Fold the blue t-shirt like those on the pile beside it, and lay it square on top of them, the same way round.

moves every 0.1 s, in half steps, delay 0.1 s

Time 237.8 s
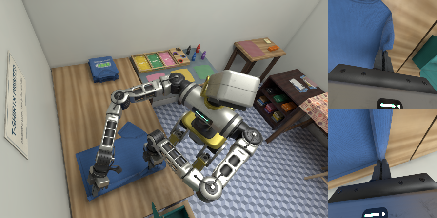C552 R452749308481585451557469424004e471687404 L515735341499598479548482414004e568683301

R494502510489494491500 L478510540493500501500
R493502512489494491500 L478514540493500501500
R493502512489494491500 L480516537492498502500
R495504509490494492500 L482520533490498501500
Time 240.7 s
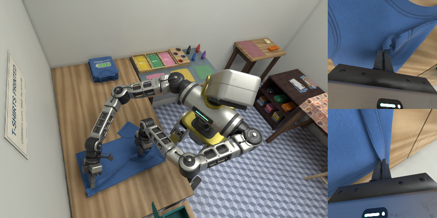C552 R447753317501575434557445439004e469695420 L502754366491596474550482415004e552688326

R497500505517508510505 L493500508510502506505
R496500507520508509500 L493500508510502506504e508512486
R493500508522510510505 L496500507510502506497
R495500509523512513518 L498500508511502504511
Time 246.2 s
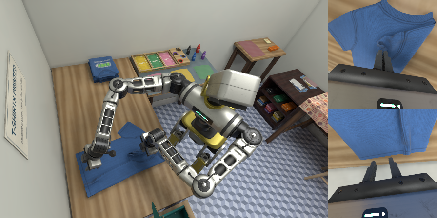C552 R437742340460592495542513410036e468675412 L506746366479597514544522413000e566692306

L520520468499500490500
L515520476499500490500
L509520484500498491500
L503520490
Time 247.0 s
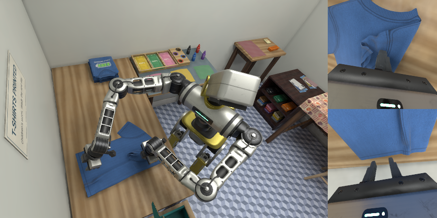C552 R437742340460592495542513410036e468675412 L510754359488598513546517413000e569694303

L500508504
L497502505501500503500
L497500505
L495500509
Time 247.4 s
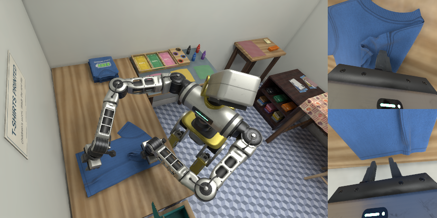C552 R437742340460592495542513410036e468675412 L510755360487598513546518413000e569695304

L492500514
L492500518501500503500e493510512
L491498520
L491498520502500501500
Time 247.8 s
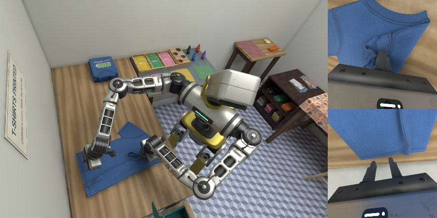C552 R437742340460592495542513410036e468675412 L508755363486598513545518413000e568696305

L488500521
L487500523502500501500
L487500523502500501500
L488500521503500499500
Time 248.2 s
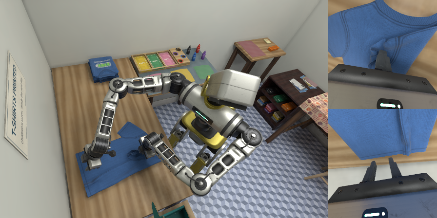C552 R437742340460592495542513410036e468675412 L506755368486598514545520413000e565697309

L490500522503500499500
L490500522
L490500522502500501500
L490500522504500500500
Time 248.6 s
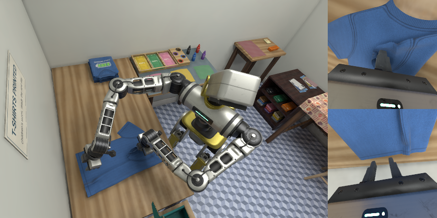C552 R437742340460592495542513410036e468675412 L503755373486598516545521413000e563697313

L490500522
L490502522503500502500
L492502523
L492500523502500501500
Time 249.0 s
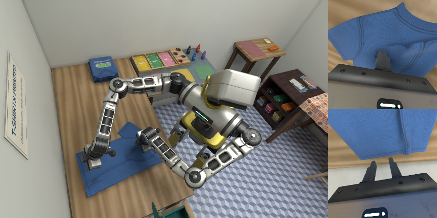C552 R437742340460592495542513410036e468675412 L501755377485597518545523414000e561698316

L490500522503502502500
L491500520
L492498518503500504500
L491494516502500505500
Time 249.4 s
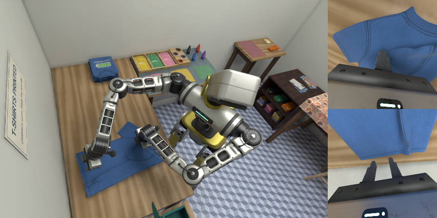C552 R437742340460592495542513410036e468675412 L499755382484597520544525414000e559698319

L491486516500500504500
L491476516500500504500
L494468515502500505500
L496462511501500507500
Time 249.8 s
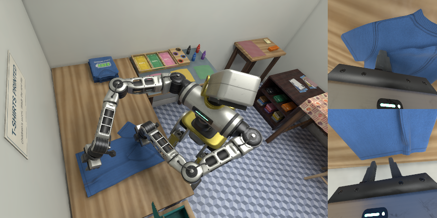C552 R437742340460592495542513410036e468675412 L498752385481596521544527414000e557697321

L495462509
L496476507501500503500
L498490503
hold
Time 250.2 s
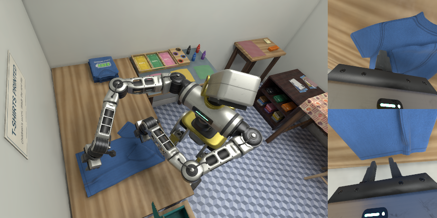C552 R437742340460592495542513410036e468675412 L497745387478595521543529414000e556694321

hold
hold
B500500494
B500500482
B500500469
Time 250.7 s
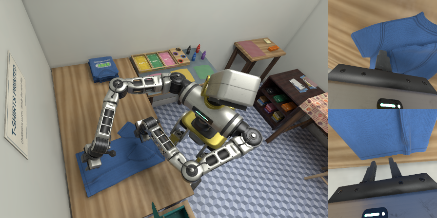C552 R436742340460592495541513410036e468675413 L497745388478595521542529414000e556694321

R498500503 B499500458
L501500503 B499500448
R501500503 L501500503 B500500439
B501500431
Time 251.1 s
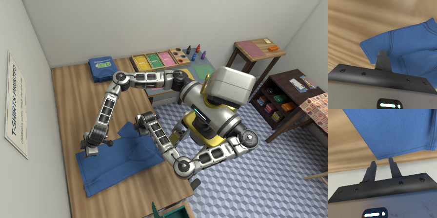C552 R430742360460592500530513406036e470675428 L496745399480595524532529410000e547694326

R499500502 B500500426
B500500424
B500500424
L500500500 B500500426
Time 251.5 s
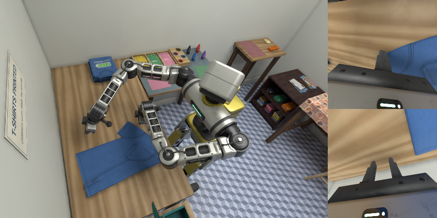C552 R425742390461592507512513402036e479675453 L497745417485595527514529405000e531694337

B500500429
B500500435
B500500443
B500500453
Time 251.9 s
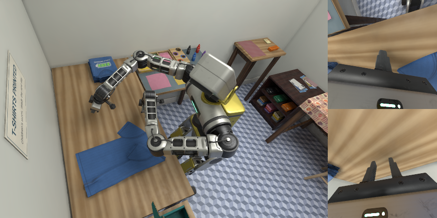C552 R427741430464592516488513402036e492675476 L503745439492595530491529405000e519694351

R499500497 B500500464
B500500475
R499500497501500498500 B500500488
R499500497 L499500497
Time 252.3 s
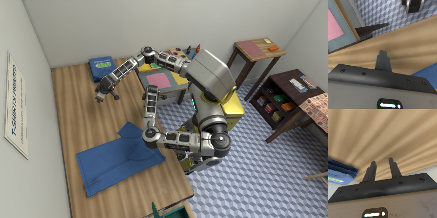C552 R432742449466592520477513404036e501675486 L508745448496595530480529406000e513694359

hold
hold
hold
R501494498499496497500 L475492470498494503514
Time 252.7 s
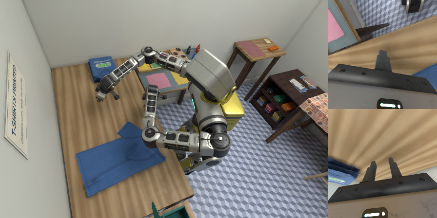C552 R432742449466592521476513404036e501675486 L508745448496595531479529407000e513694359

R502488497497492496504 L451486441495488504509
R502486497496490495500 L441482429494484506500
R504490497496490495497 L444484432494484506503
R505490498497490496500 L443484434494484506500
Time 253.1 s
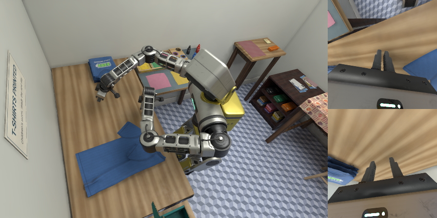C552 R432740448468593518481512403040e502674487 L500742438491596528485526405008e511691351

R506490497497490496500 L443488434495484504505
R506490497496490495500 L445488435494486506500
R508492498496490495500 L446490436494486506504
R508494498498490495500 L447490439494484506500
